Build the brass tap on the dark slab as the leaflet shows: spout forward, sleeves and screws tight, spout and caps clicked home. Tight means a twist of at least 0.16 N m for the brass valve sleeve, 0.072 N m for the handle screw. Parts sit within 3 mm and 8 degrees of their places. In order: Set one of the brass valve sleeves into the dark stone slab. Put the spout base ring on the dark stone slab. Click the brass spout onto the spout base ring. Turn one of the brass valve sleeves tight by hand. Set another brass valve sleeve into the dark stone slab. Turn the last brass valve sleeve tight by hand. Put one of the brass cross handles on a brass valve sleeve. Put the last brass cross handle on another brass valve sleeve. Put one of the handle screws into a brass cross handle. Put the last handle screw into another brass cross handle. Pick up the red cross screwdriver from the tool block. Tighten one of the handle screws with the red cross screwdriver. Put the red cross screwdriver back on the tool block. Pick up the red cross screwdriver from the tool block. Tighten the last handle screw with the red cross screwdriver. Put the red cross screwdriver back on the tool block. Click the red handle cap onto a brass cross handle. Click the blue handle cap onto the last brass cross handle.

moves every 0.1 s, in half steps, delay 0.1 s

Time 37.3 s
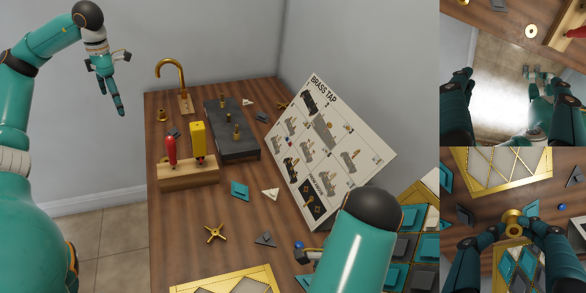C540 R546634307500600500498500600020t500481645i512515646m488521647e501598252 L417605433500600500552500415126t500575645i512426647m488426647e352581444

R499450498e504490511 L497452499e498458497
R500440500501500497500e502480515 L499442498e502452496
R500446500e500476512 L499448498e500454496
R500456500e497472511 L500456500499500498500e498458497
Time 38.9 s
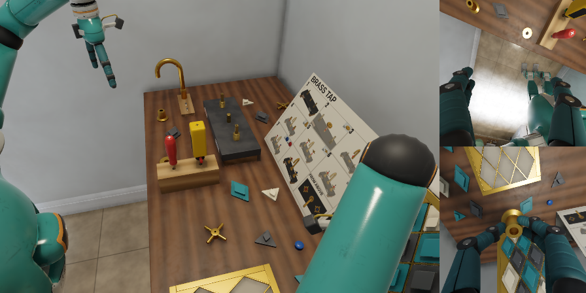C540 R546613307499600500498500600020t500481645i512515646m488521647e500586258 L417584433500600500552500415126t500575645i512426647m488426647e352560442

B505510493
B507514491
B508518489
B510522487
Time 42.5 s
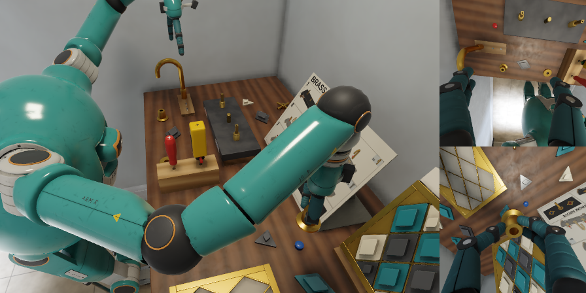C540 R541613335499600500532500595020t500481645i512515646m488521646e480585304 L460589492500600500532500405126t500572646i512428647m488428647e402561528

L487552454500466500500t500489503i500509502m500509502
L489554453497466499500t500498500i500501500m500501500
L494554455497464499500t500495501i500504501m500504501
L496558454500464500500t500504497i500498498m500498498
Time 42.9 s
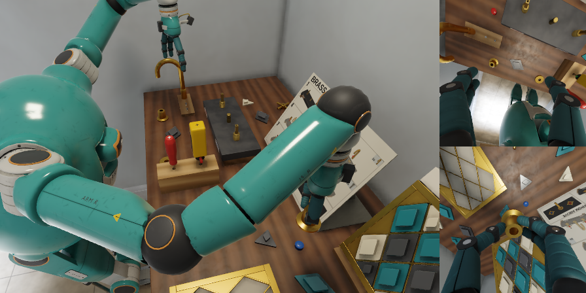C540 R541613335499600500532500595020t500481645i512515646m488521646e480585304 L458601482500600500555500417115t500566648i512433648m488433648e403563528

L493560453500464500500t500500498i500501498m500501498
L491554457498468501500t500500498e514500496
L489546462498470501500t500498499i500503499m500503499
L492536470499476498500t500494501i500504501m500504501
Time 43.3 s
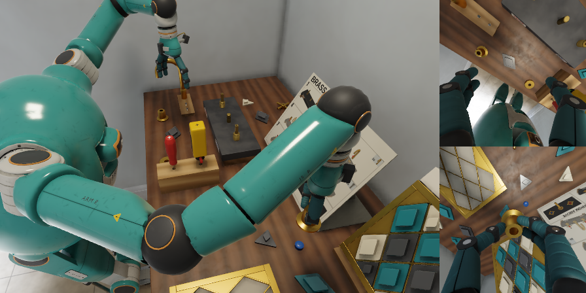C540 R541613335499600500532500595020t500481645i512515646m488521646e480586304 L457613472500600500575500434114t500565646i512435647m488435647e407563527

L494528478499484498500t500488502i500509502m500509502
L497516488500492500500t500499500i500502500m500502500
Lt500498500i500504500m500504500
Lt500507499i500496499m500496499
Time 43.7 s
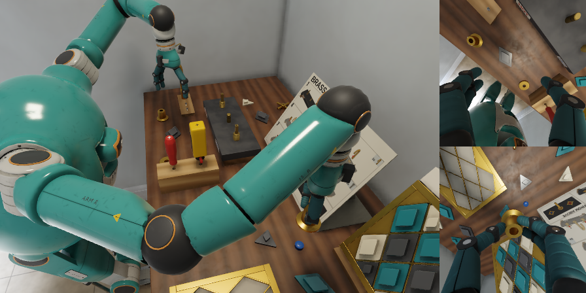C540 R541613335499600500532500595020t500481645i512515646m488521646e480585304 L456618468500600500581500442101t500559647i512441648m488441648e409563527

hold
L499500498500498500500t500503499i500498499m500498499
L495504484500494500500
L492512467500488500500t500497500i500503500m500503500
L489518451500480500500t500494500
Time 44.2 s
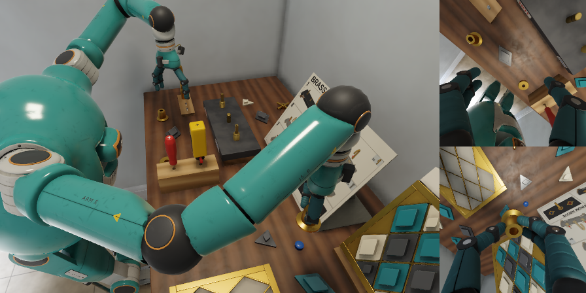C540 R541613335499600500532500595020t500481645i512515646m488521646e480585304 L455619466500600500583500445107t500563646i512439647m488439647e412563526

L485524439500476500500t500495500i500503500m500503500
L482530434500472500500t500495501i500504501m500504501
L480538435498470501500t500488501i500510501m500510501e552488467
L484544437498468501500t500499500i500504500m500504500
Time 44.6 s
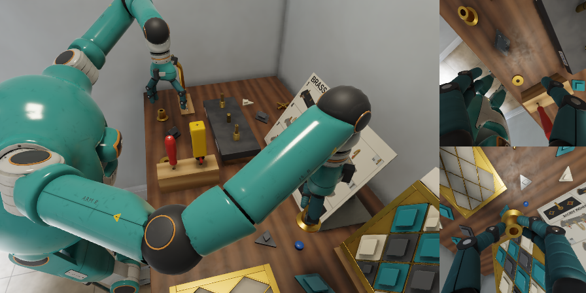C540 R541613335499600500532500595020t500481645i512515646m488521646e480585304 L452625452500600501592500462097t500557646i512443647m488443647e423561519

L488548440499468498500t500500499i500503499m500503499
L492554447500468500500t500502499i500502499m500502499
L496552454498468501500i500504500m500504500
L497554463497468499500t500497500i500504500m500504500
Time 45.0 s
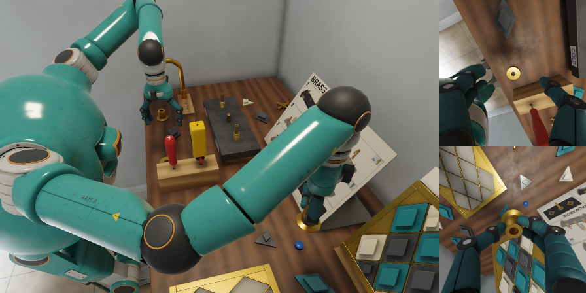C540 R541613335499600500532500595020t500481645i512515646m488521646e480585304 L449636440500600501599500485089t500554646i512448647m488448647e436562510

L494558471499468498500t500495500i500505500m500505500e541518467
L494560478500470500500
L497558483500474500500i500504500m500504500
L498548489499480498500t500498500
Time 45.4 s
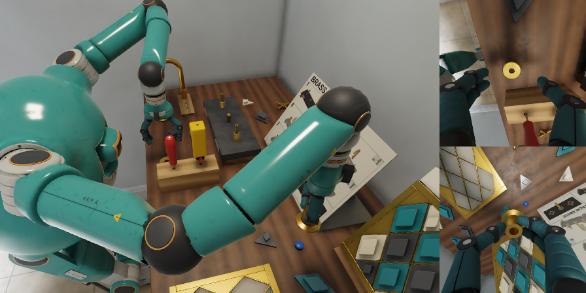C540 R541613335499600500532500595020t500481645i512515646m488521646e480586304 L448649434500600500600500508080t500550646i512453647m488453647e445568504

L499538494497486499500t500498500
L499520498t500499500
L500506500500498500500t500495500i500505500m500505500
Lt500498500i500501500m500501500
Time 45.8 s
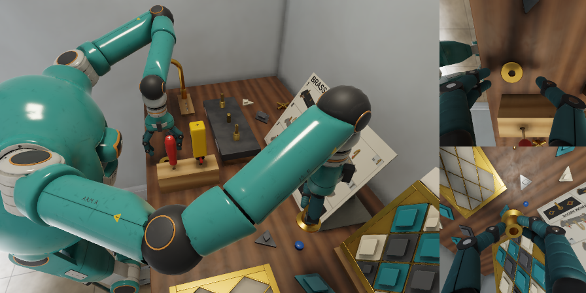C540 R541613335499600500532500595020t500481645i512515646m488521646e480586304 L448655433500600499599500516076t500548646i512455647m488455647e447571503

L500500500t500497500i500502500m500502500
Lt500501500i500499500m500499500
L501506497t500499500
L501512497i500501500m500501500
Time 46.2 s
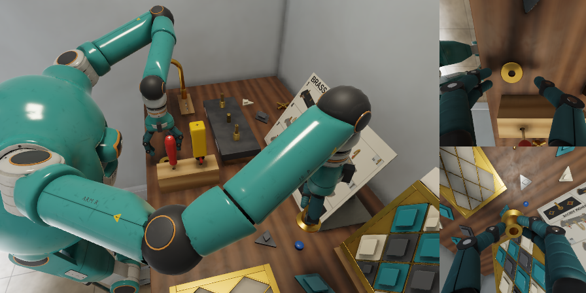C540 R541613335499600500532500595020t500481645i512515646m488521646e480586304 L448656433500600500599500517072t500546646i512457647m488457647e447572503

L501518495i500499500m500499500
L500522493i500501500m500501500
L500524493t500496500i500503500m500503500
L501524495t500498500i500501500m500501500
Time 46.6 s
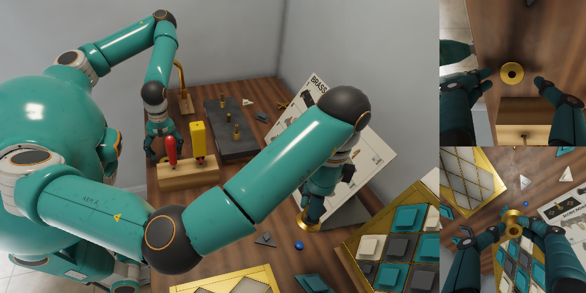C540 R541613335499600500532500595020t500481645i512515646m488521646e480586304 L448661431500600500599500517070t500544646i512457647m488458647e450575501

L502526496t500497500i500503500m500503500e510512489
L503526498t500501500i500499500m500499500
L502520499
L500514500t500501500i500499500m500499500
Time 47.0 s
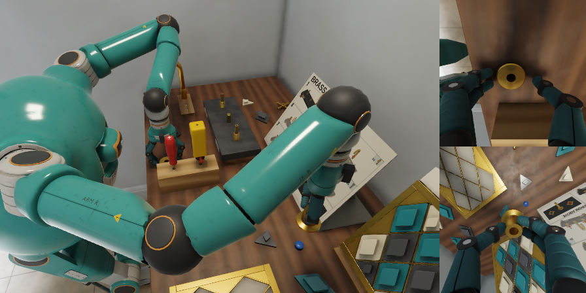C540 R541613335499600500532500595020t500481645i512515646m488521646e480586304 L449666431500600500599500517068t500543646i512458647m488458647e452578499

L498508501
hold
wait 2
L497502499
hold
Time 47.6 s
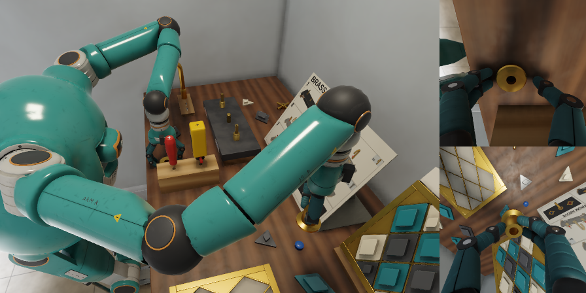C540 R541613335499600500532500595020t500481645i512515646m488521646e480586304 L449667431500600500599500517068t500543646i512458647m488458647e452579499

L497502499
hold
Lt500492500i500508500m500508500
Lt500488500i500512500m500512500
Lt500488500i500512500m500512500
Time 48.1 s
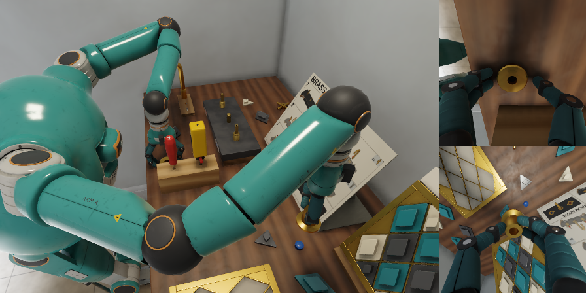C540 R541613335499600500532500595020t500481645i512515646m488521646e480586304 L448667430500600500599500517062t500540646i512461647m488461647e452579499

Lt500488500i500512500m500512500
Lt500498499i500501500m500501500
Ri500484494m500474488 Lt500492498i500505499m500505499
Lt500486495i500510497m500509497
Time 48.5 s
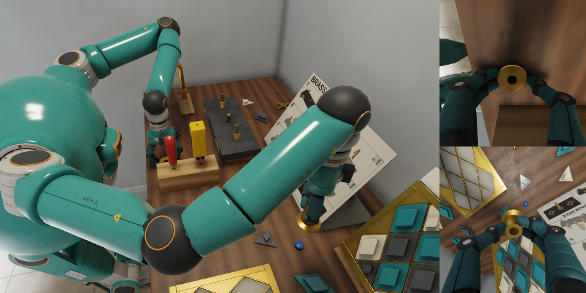C540 R541613335499600500532500595020t500481645i512515646m488521646e480586304 L448667430500600500599500517047t500533646i512468647m488468647e452579499

Lt500484495i500512497m500511497
Lt500483495i500514497m500513497
Lt500484496
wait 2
L502494499
L501486497
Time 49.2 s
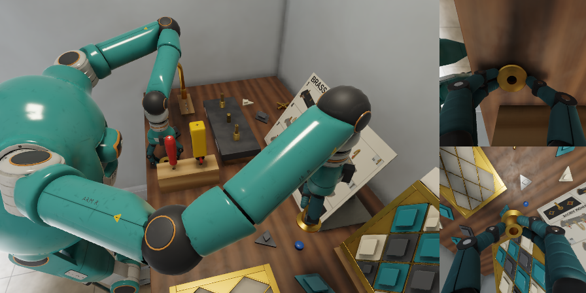C540 R541613335499600500532500595020t500481645i512515646m488520646e480586304 L448667430500600500599500517045t500531645i512469646m488469646e452579499

L499478498
L499476498501500502500t500490498i500509499m500508499
L502472499t500494499i500507499m500506499
L502470499t500495500i500506500m500506500
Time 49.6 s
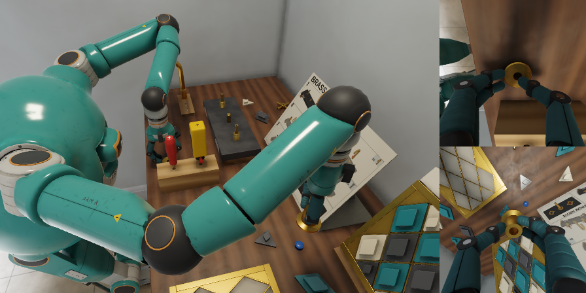C540 R541613335499600500532500595020t500481645i512515646m488520646e480586304 L448662430500600500599500517018t500516641i512481644m488480644e451575499

L497476499t500509504i500496502m500496502
L497484499
L498492501m500494502
Li500497501
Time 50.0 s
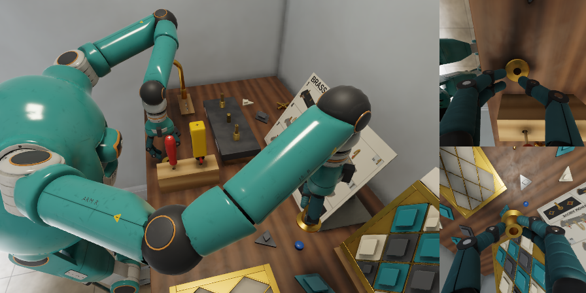C540 R541613335499600500532500595020t500481645i512515646m488520646e480586304 L448657430500600500599500517026t500522645i512479646m488479646e450573500

hold
hold
L504504500t500509500i500491500m500491500
L508508502t500504500i500496500m500495500
L511512503t500511500i500489500m500488500
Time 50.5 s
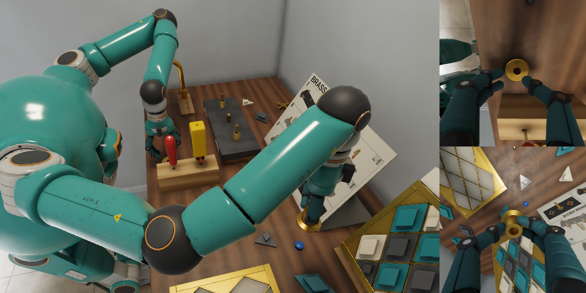C540 R541613335499600500532500595020t500481645i512515646m488520646e480586304 L449658430500600500599500517037t500528646i512474647m488474646e450574500

L513514502t500514500i500486500m500486500
L507518500m500487500e504506495
L503522501499500503500
L500522500i500496500
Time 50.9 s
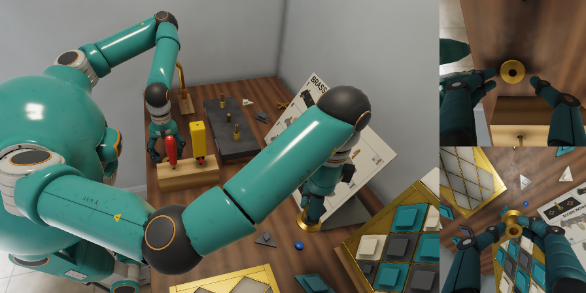C540 R541613335499600500532500595020t500481645i512515646m488520646e480585304 L451661430499600500599501517064t500541646i512461647m488460647e451575500

L501522502500500500500
L503520501
L500520500
L499516498
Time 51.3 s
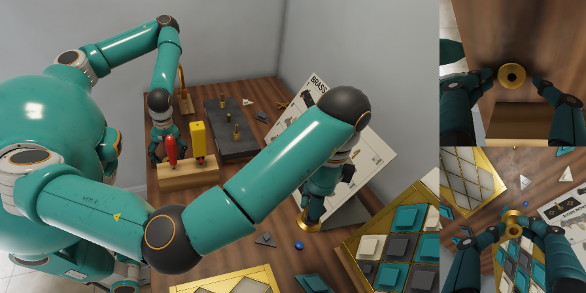C540 R541613335499600500532500595020t500481645i512515646m488520646e480585304 L451666431499600500599501517067t500543646i512458647m488458646e452579499

L499510498
L500508500
hold
hold
Lt500495500i500505500m500505500
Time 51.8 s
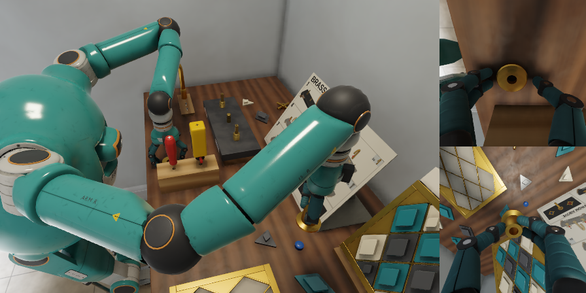C540 R541613335499600500532500595020t500481645i512515646m488520646e480585304 L451667430499600500599501516067t500543645i512458646m488458646e452579499

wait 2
Lt500495500i500505500m500505500
Lt500495500i500505500m500505500
L498508501t500499500
Li500505500m500505500
L498506501i500505500
L498504501m500505500
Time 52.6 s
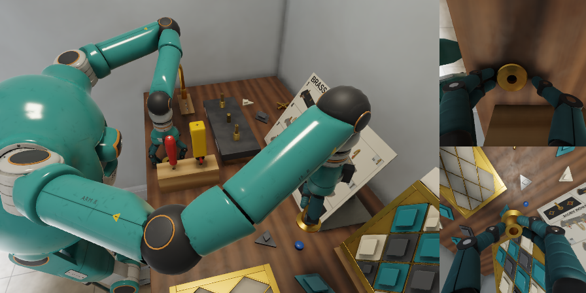C540 R541613335499600500532500595020t500481645i512515646m488520646e480585304 L451667430499600500599501516061t500542645i512463646m488464646e452580499

Lt500499500i500505500
L500502500i500505500m500505500
Lm500505500
Li500505500
Li500505500m500505500
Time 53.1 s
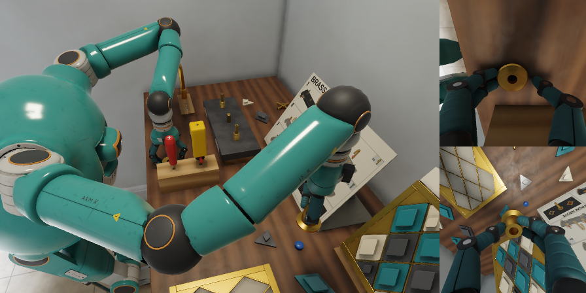C540 R541613335499600500532500595020t500481645i512515646m488520646e480585304 L451667430499600500599501516057t500542645i512467646m488469646e452580499

hold
Li500505500m500504500
Li500505500m500504500
Lm500504500
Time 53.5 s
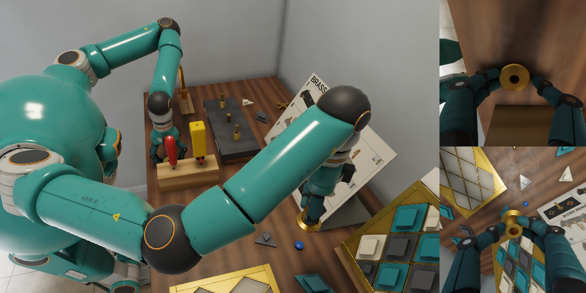C540 R541613335499600500532500595020t500481645i512515646m488520646e480585304 L451667430499600500599501516053t500542645i512471646m488472646e452580499

Li500505500m500504500
Lm500504500
Li500505500m500504500
Li500505500m500504500
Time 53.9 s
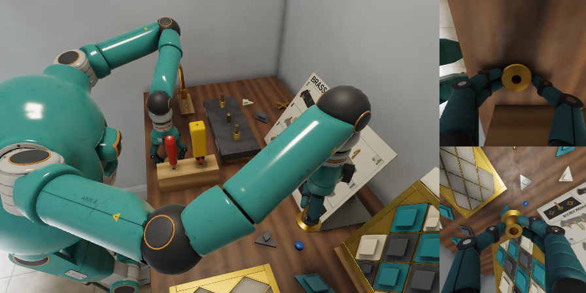C540 R541613335499600500532500595020t500481645i512515646m488520646e480585304 L451667430499600500599501516049t500542645i512475646m488476646e452580499

Lm500504500
L500502500i500499500m500501500
L500498500t500495500i500503499m500502499
L500492500t500490499i500506498m500505498
L500486500t500487499i500509498m500508498
L500482500t500491499i500507499m500506499
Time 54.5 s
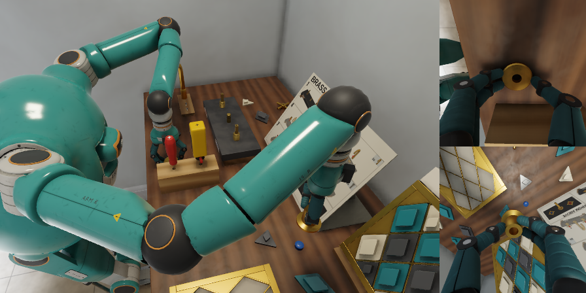C540 R541613335499600500532500595020t500481645i512515646m488520646e480585304 L451665430499600500599501517038t500535645i512479645m488480645e452578499

L500480500t500497500
L500482500t500497500i500504500m500504500
L502484499t500496500i500504500m500504500
L501486497t500497501i500501502m500501502
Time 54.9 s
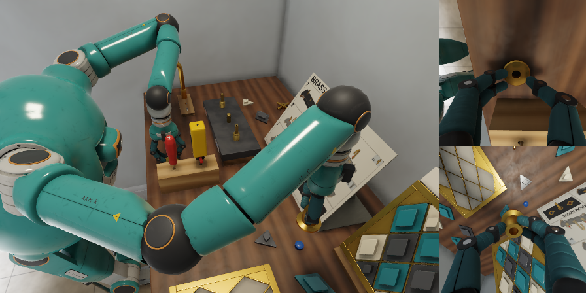C540 R541613335499600500532500595020t500481645i512515646m488520646e480585304 L451661430499600500599501516027t500529645i512485645m488486645e451576500

L499488498t500497501i500502502m500501502e498486497
L498492501t500496501i500502501m500502501
Lt500495500i500505500m500505500
L500500500t500495500i500506500m500505500
